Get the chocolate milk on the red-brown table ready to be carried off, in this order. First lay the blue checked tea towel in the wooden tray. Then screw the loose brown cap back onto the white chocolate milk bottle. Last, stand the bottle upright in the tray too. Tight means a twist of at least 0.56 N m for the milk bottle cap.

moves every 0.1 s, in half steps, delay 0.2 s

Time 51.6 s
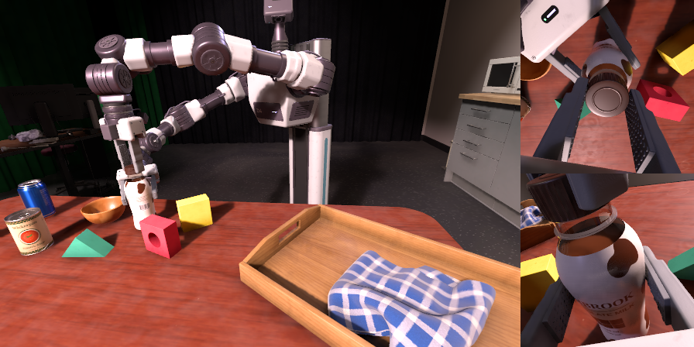C521 R415567395540523411409500459064e411529516 L412551401500600500589500454040e469475427

L505500503500590500500
L507500502501606502500
L507500502501608502500
L505500503500606500500e501498502
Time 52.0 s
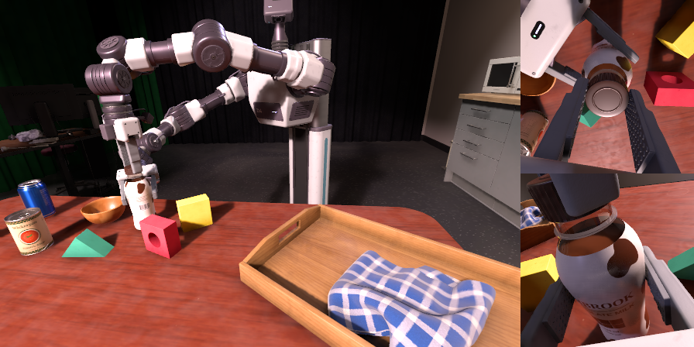C521 R415567395540523411409500459064e411529516 L412551401501600500562500421040e471471425

R502498501 L505500503500608500500e493508506
L504500505500608500500e491512507
L505500505502608499500e495510504
L505500503502608499500e495512504
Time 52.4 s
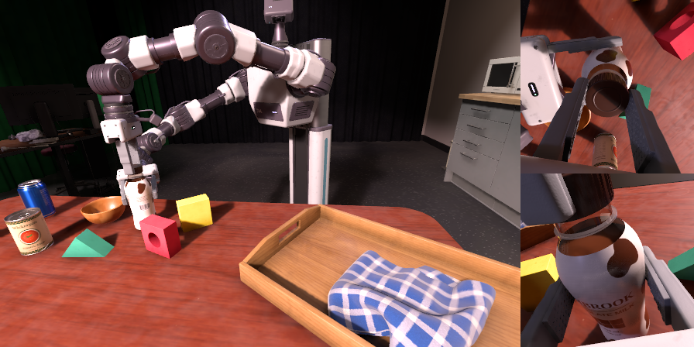C521 R415567395540523411409500459064e411529516 L412551401500600499497499400040e472469424

L505500503502608499500e495512504
L505500505502608499500e493514504
L505500505502606499500e495510504
L505500505502608499500e495508504
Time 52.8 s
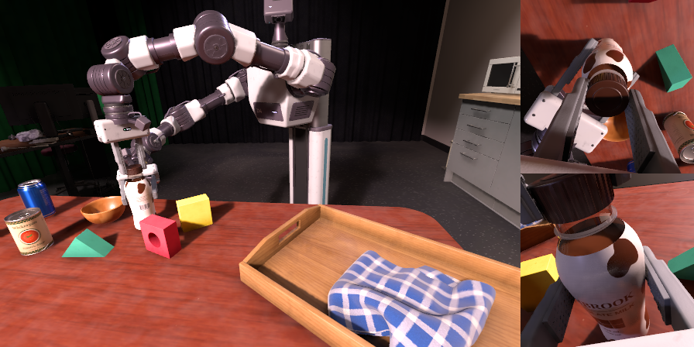C521 R415567395540523411409500459064e411529516 L412551401500600499426499433040e472469424

L505500505502610499500e493512504
L507500504502608499500e493512504
L507500504502608499500e493508506
L507500504501610498500e493512506
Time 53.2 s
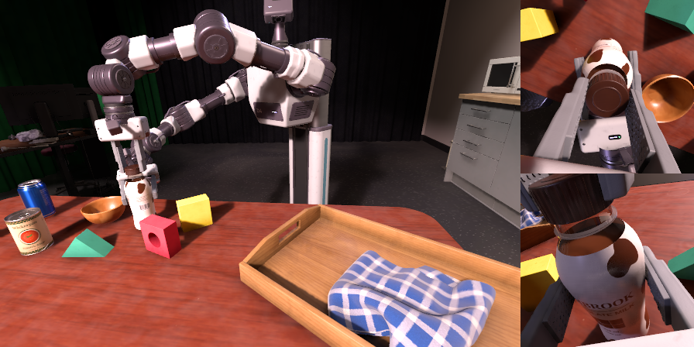C521 R415567395540523411409500459064e411529516 L412552401500600499401500516040e473469423

L507500504501610498500e492512509
L507500502501608498500e492510509
L507500502499606498500e490514509
L507500502499606498500e492510509
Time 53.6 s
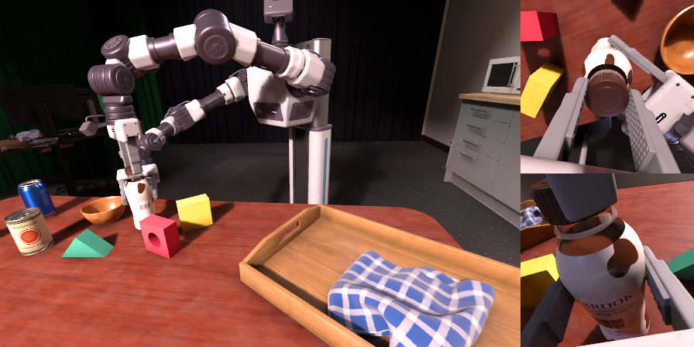C521 R415567395540523411409500459064e411530516 L412552401499600500436500577040e473469423

L507500502499608498500e492510509
L507500502499608498500e492510509
L507500502500608500500e490514509
L507500502500608500500e492510509
